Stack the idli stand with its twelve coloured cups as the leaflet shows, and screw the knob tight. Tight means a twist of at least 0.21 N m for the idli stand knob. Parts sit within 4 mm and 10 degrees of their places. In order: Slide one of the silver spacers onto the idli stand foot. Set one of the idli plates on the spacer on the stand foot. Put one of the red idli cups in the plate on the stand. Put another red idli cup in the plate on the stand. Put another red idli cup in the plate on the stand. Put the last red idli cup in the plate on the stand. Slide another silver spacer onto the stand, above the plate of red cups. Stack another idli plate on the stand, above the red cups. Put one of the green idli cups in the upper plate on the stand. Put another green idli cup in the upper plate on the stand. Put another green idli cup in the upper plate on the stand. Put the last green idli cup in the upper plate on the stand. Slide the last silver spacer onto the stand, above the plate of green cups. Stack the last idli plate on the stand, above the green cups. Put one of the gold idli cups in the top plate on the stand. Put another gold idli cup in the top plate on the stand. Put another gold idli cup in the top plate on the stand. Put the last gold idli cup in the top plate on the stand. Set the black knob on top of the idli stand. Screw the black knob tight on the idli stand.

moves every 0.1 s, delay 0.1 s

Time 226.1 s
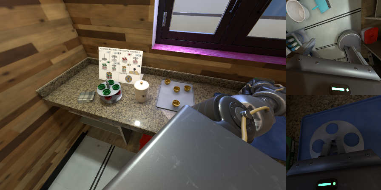C547 R713645348574564479472500404019e632573314 L370592205500600500572500569110e385498149 E457547

R501470500500499500500
R499472501500497500500
R494477505500491500500
R490482509500487500500
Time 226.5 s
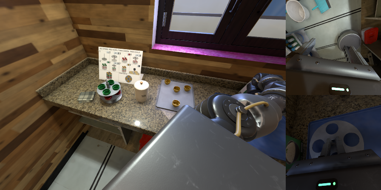C547 R713634348574564481475500403019e634565311 L370592205500600500572500569110e385498149 E457547

R488487508500487500500
R489492507500490500500
R493496504
hold
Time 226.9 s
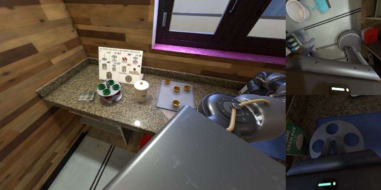C547 R709629352576564493491500400019e638558302 L370592205500600500572500569110e385498149 E457547

hold
hold
hold
R491496504500495499500
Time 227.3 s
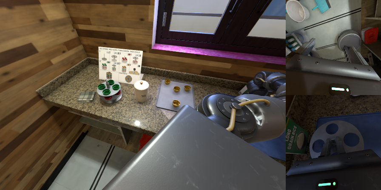C547 R708629352576565493491500400019e638558302 L370592205500600500572500569110e385498149 E457547

R481493509500489499500
R470490513500484500500
R462489517500482500500e504489477
R456490520500481500500
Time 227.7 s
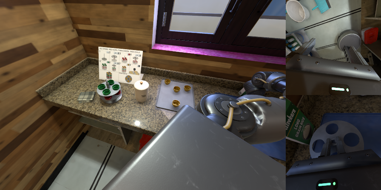C547 R699626356577564506508500400019e639555296 L370592205500600500572500569110e385498149 E457547

R452492521500480500500
R448492521500479500500e502490485
R446492521500480501500e500493489
R445491521500480501500e501494493
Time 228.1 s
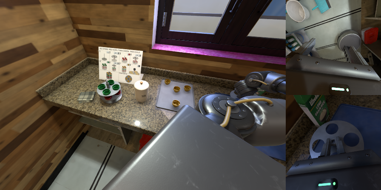C547 R679623364572564527535500406019e640550289 L370592205500600500572500569110e385498149 E457547

R445491521500479500500e501494495
R443491521500479500500e500495498
R442491521500480500500e500498503
R441490522500480501500
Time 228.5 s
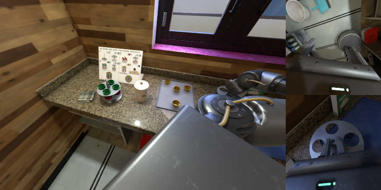C547 R657619372561564546560500420019e640548287 L370592205500600500572500569110e385498149 E457547

R442491521500480500500
R441490521500479500500
R442490520500479500500e498502510
R442489519500480501500e498504513
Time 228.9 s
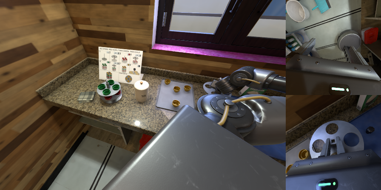C547 R633616380546564561580499441019e640546291 L370592205500600500572500569110e385498149 E457547

R442488520501480501500
R440488519500480500500
R440488517500480500500
R440487516500480500500e494502525
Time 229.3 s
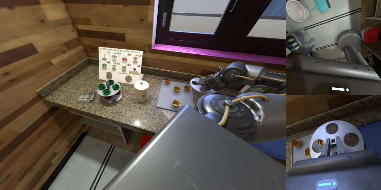C547 R609611388527564572594500465019e639547298 L370592205500600500572500569110e385498149 E457547

R440486515500479500500
R441484514501479500500
R442485512500480501500
R442484511500480501500
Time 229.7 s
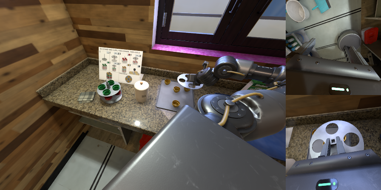C547 R584606393505564577600499494019e636548309 L370593205500600500572500569110e385498149 E457547

R440485510500480500500e487505532
R439486508501480500500
R438487506501480500500
R440488504500480500500
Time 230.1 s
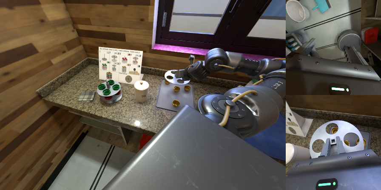C547 R560600397483564575598500522019e631548322 L370592205500600500572500569110e385498149 E457547

R438488503500479500500
R439488501500480501500
R440488499500480501500
R440488497500480500500
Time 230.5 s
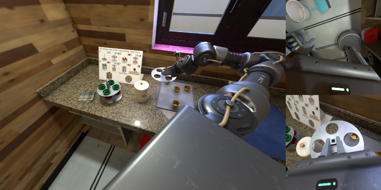C547 R534595398462564567587500549019e622549336 L370592205500600500572500569110e385498149 E457547

R440489496500480500500
R440491495500480500500
R440494494500480500500
R440495494500480501500
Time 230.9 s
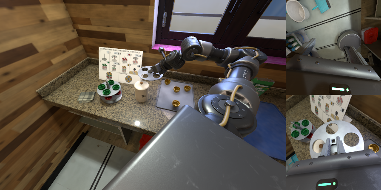C547 R510592396445565553570500572019e610550349 L370592205500600500572500569110e385498149 E457547

R439495494500480501500
R440497492500480501500
R440499490501480500500e458502525
R441503490501481500500e457502523
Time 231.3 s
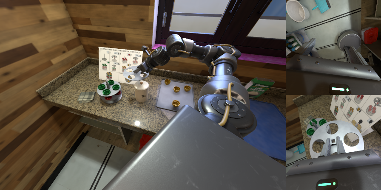C547 R485591392432565535546501589019e595552361 L370592205500600500572500569110e385498149 E457547

R441505490500481500500e454503521
R443511490500481501500e454506518
R448514492500481501500e458507514
R459516494500485501500e465509510
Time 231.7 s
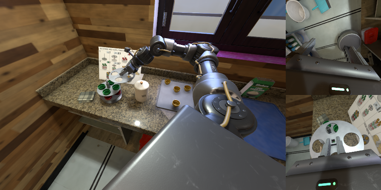C547 R461593388425564515520500598019e576553370 L370592205500600500572500569110e385498149 E457547

R472513496500489500500e475507506
R486508497e486505503
hold
hold
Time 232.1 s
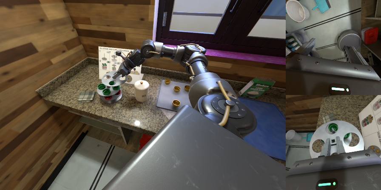C547 R450598387424564505507500600019e565556373 L370592205500600500572500569110e386498149 E457547

hold
hold
R494500501
R487501501
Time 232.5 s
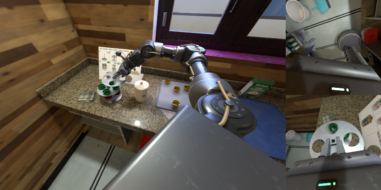C547 R450598387424564505507500600019e565556373 L370592205500600500572500569110e385498149 E457547

R477501501
R471502502
R468503503
R471504504500500501500
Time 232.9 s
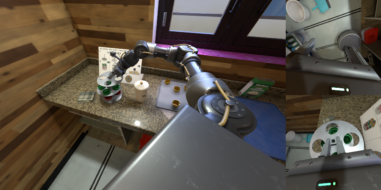C547 R440599387424564505507500600019e556557374 L370592205500600500572500569110e385498149 E457547

R481504503
R492503502
hold
R501500500
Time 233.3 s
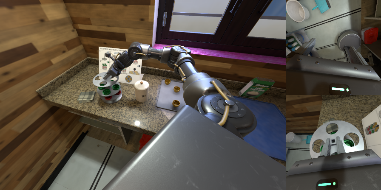C547 R433601388423564505507500600019e548558375 L370592205500600500572500569110e385498149 E457547

hold
hold
hold
R500499499
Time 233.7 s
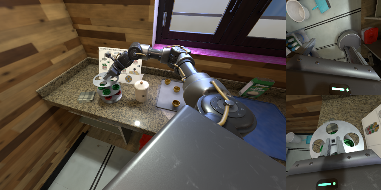C547 R433601388423564505507500600019e548558375 L370592205500600500572500569110e385498149 E457547

R499500498
R499502498
R499504499
hold
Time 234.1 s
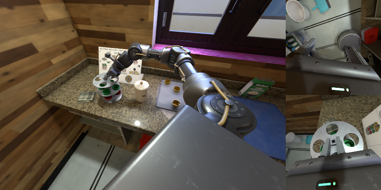C547 R433602388423564505507500600019e548558375 L370592205500600500572500569110e385498149 E457547

hold
R501502499
R501504499
hold
